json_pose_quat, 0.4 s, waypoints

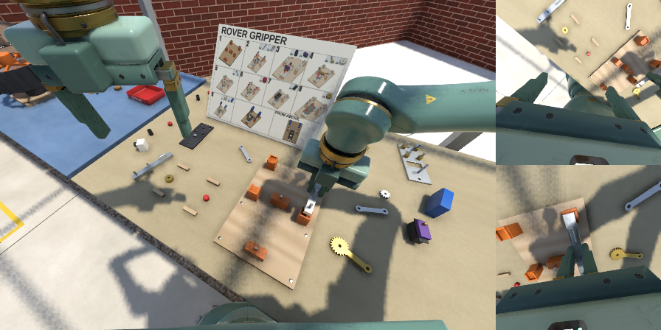R 392 -164 75, 1 -1 -100, -50 -87 0, 15. L 386 144 265, 0 0 -100, 0 -100 0, 110. Base. Camera 183 -1 431, 62 -1 -78, -2 -100 0
{"right": {"position": [0.392, -0.164, 0.075], "rotation": [0.002, 0.966, -0.260, 0.003], "gripper": 0.015}, "left": {"position": [0.386, 0.144, 0.265], "rotation": [0.000, 1.000, 0.000, 0.000], "gripper": 0.110}, "base": [0.000, 0.000, 0.000]}

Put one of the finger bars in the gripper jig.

{"right": {"position": [0.392, -0.165, 0.072], "rotation": [0.001, 0.965, -0.260, 0.003], "gripper": 0.006}}
